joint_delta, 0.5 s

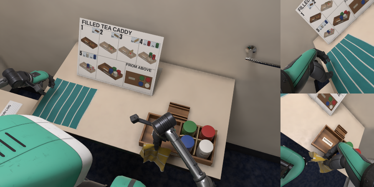R joints 32 61 -25 134 62 -102 50, 359 -221 126, -41 0 -91, 91 1 -41, 0, tips 14 39 125, 25 50 126, 6 52 126, -10 43 56, -22 42 51. L joints 70 83 -76 111 67 -44 25, 501 353 82, 0 0 -100, -98 17 0, 34, tips 15 -22 124, 24 -71 125, 6 -71 126, -10 -40 66, -21 -39 60. Torso joints 249. Base. Camera -45 -283 1072, 54 17 -82, 30 -95 0

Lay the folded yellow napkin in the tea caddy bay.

R555435441402440506457500t502515495i498494498m499493497r499499500l500500500 L500500500500500500500501t500500500i500500500m500500500r500500500l500500500 B500500500
